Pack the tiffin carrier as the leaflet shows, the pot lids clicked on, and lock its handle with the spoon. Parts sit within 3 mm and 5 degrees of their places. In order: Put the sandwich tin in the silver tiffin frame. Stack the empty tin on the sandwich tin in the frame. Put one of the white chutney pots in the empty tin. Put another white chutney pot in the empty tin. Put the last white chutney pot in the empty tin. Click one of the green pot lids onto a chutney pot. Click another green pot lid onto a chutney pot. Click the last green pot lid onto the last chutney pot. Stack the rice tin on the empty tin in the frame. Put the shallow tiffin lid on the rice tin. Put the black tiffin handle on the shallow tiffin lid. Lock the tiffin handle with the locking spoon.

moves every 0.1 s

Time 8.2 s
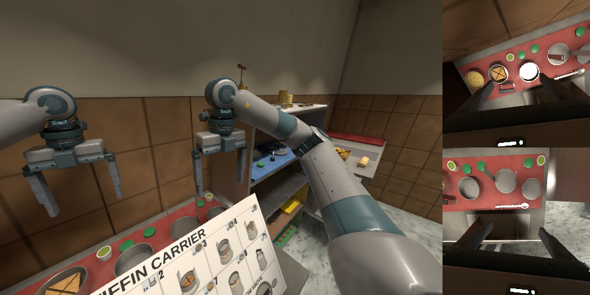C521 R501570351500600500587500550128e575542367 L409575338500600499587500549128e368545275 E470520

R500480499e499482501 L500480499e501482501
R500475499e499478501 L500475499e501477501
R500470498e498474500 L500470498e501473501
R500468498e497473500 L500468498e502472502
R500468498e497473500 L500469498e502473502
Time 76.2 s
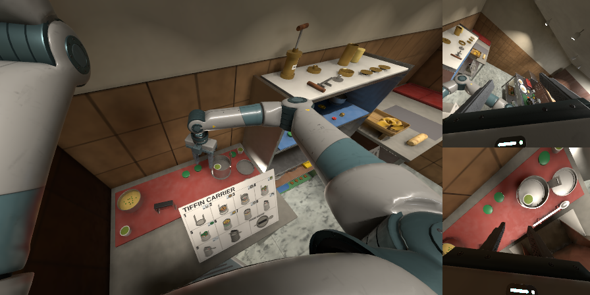C549 R481657362500600500594500465062e565579357 L507460310597525501520423440128e427523324 E485548

hold
B500500504
B500500517
B500500535
B500500551
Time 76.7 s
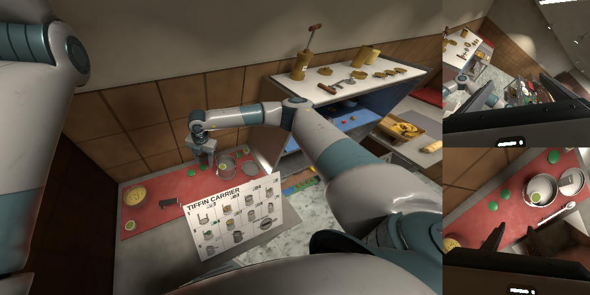C549 R480657362500600500594500465062e567579356 L507460310597525501520423440128e428523325 E485548

B500500560
B500500564
B500500562
B500500554
B500500539
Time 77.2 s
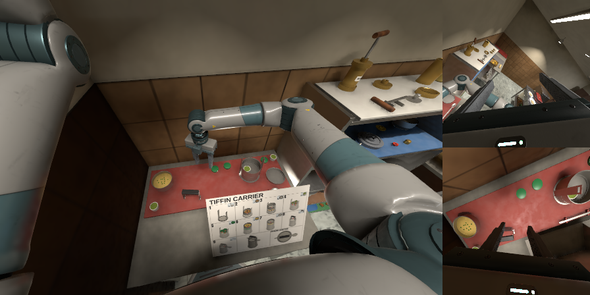C549 R481657362500600500594500465062e566579357 L507460310597525501520423440128e428523324 E485548

B500500521
hold
hold
hold
hold
